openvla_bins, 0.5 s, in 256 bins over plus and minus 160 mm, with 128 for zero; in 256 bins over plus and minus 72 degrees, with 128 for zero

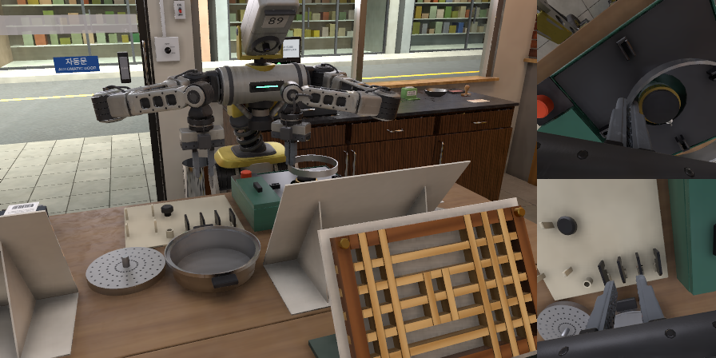R -173 -19 1181, 1 93 36, 95 -12 28, 26. L 69 -56 1350, 1 93 36, 89 16 -43, 3. Base. Camera 564, -1 -93 -36

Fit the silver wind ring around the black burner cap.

128 128 128 128 128 128 60 115 148 138 128 128 128 4 128 128 128
